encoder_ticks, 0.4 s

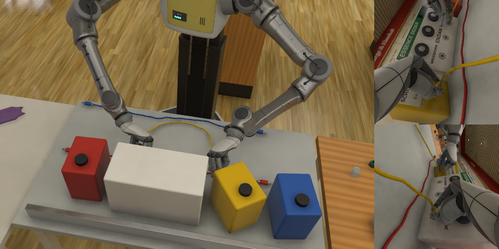R joints 90 29 -110 68 -145 -9 -158, 757 52 58, 64 21 -74, -11 98 18, 5, tips 16 34 134, 17 62 136, 7 49 67, -11 47 59. L joints 38 66 -69 99 -23 -32 65, 710 333 53, 62 29 -73, -69 63 -34, 4, tips 16 -35 135, 17 -62 135, 7 -49 68, -12 -47 60. Torso joints 764. Base. Camera 1415 420 1076, -65 -20 -74, -34 94 5
3076,2380,801,2820,396,1946,246,5,16,34,134,17,62,136,7,49,67,-11,47,59,2481,2798,1266,3178,1781,1683,2789,4,16,-35,135,17,-62,135,7,-49,68,-12,-47,60,764,0,0,2048

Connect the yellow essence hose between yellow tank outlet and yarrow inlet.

3077,2367,792,2797,393,1934,258,0,18,53,129,20,44,129,7,49,67,-11,47,60,2483,2799,1273,3155,1783,1706,2790,0,21,-73,118,24,-27,117,7,-49,68,-12,-47,60,764,0,0,2048
